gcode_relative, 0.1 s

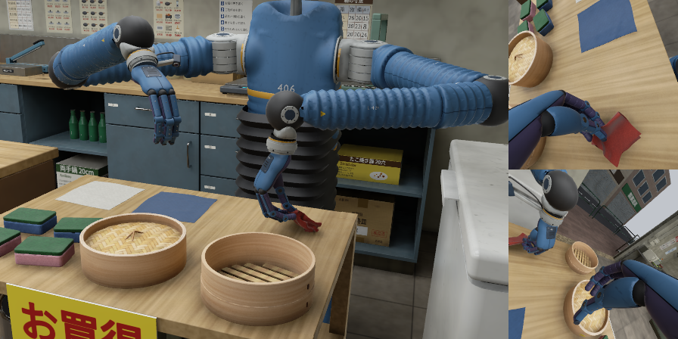R 768 -101 967, 5 7 -100, 65 76 9, 40, tips 14 14 144, 23 69 142, 6 69 142, -10 69 137. L 664 164 800, -30 43 -85, -49 69 53, 0, tips 15 -35 144, 22 -50 142, 6 -50 142, -10 -45 138. Camera 1719 409 1229, -91 -29 -30, -31 95 3

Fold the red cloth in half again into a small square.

T2 G91 G1 X5.6 Y-8.1 Z-3.6 A-0.2 B-0.2 C0.0 S0.0
